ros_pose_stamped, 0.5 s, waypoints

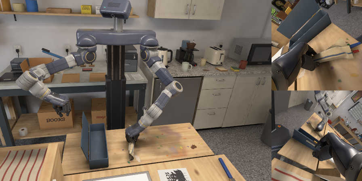R 464 -330 228, 0 9 -100, 0 100 9, 5, tips 15 32 124, 15 61 126, 6 44 74, -10 40 66, -21 39 59. L 485 21 20, 0 -1 -100, 1 100 -1, 3, tips 8 -32 124, 17 -55 124, 7 -45 63, -10 -43 57, -22 -42 51. Base. Camera 1335 -173 777, -87 21 -44, 21 98 5
right_pose: {position: {x: 0.4642, y: -0.3300, z: 0.2285}, orientation: {x: 0.001, y: 0.999, z: 0.044, w: 0.002}}
right_gripper: {position: 0.0054}
right_thumb: {thumb_x: 0.0151, thumb_y: 0.0321, thumb_z: 0.1244}
right_index: {index_x: 0.0153, index_y: 0.0614, index_z: 0.1257}
right_middle: {middle_x: 0.0061, middle_y: 0.0437, middle_z: 0.0743}
right_ring: {ring_x: -0.0100, ring_y: 0.0403, ring_z: 0.0659}
right_little: {little_x: -0.0211, little_y: 0.0390, little_z: 0.0592}
left_pose: {position: {x: 0.4847, y: 0.0214, z: 0.0196}, orientation: {x: 0.007, y: 1.000, z: -0.004, w: 0.001}}
left_gripper: {position: 0.0028}
left_thumb: {thumb_x: 0.0078, thumb_y: -0.0321, thumb_z: 0.1238}
left_index: {index_x: 0.0165, index_y: -0.0545, index_z: 0.1238}
left_middle: {middle_x: 0.0068, middle_y: -0.0452, middle_z: 0.0633}
left_ring: {ring_x: -0.0100, ring_y: -0.0430, ring_z: 0.0568}
left_little: {little_x: -0.0216, little_y: -0.0419, little_z: 0.0514}
base: {forward: 0.0000, left: 0.0000, turn_left: 0.000}

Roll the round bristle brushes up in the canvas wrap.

right_pose: {position: {x: 0.4644, y: -0.3302, z: 0.2279}, orientation: {x: 0.001, y: 0.999, z: 0.044, w: 0.001}}
right_gripper: {position: 0.0059}
right_thumb: {thumb_x: 0.0153, thumb_y: 0.0308, thumb_z: 0.1242}
right_index: {index_x: 0.0155, index_y: 0.0627, index_z: 0.1255}
right_middle: {middle_x: 0.0059, middle_y: 0.0437, middle_z: 0.0742}
right_ring: {ring_x: -0.0101, ring_y: 0.0404, ring_z: 0.0654}
right_little: {little_x: -0.0216, little_y: 0.0389, little_z: 0.0593}
left_pose: {position: {x: 0.4842, y: 0.0211, z: 0.0159}, orientation: {x: 0.007, y: 1.000, z: 0.001, w: 0.002}}
left_gripper: {position: 0.0000}
left_thumb: {thumb_x: 0.0184, thumb_y: -0.0679, thumb_z: 0.1082}
left_index: {index_x: 0.0222, index_y: -0.0269, index_z: 0.1087}
left_middle: {middle_x: 0.0068, middle_y: -0.0448, middle_z: 0.0635}
left_ring: {ring_x: -0.0102, ring_y: -0.0423, ring_z: 0.0572}
left_little: {little_x: -0.0213, little_y: -0.0420, little_z: 0.0513}
base: {forward: -0.0003, left: -0.0004, turn_left: 0.000}
